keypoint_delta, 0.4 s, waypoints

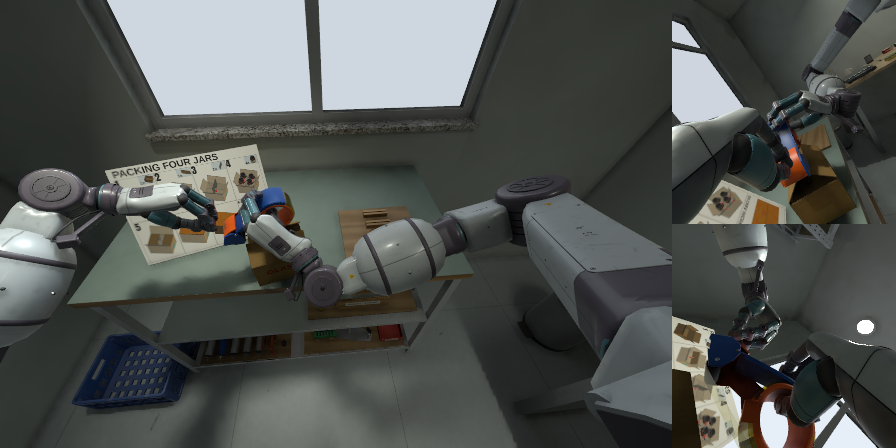R -183 390 448, -34 -1 94, -59 -78 -22, 14, tips 21 41 152, 33 76 154, 8 74 153. L -312 425 407, 47 87 17, -82 50 -29, 0, tips 20 -55 151, 30 -65 154, 7 -62 152. Base. Head -14 46. Camera 1499, 0 72 70, 100 0 0

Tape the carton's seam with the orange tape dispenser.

R493522499494495497507519503t503529488i497483493m499488495 L508522505498502498505497501t506471485i499523489m500507496 B500500500 E500499
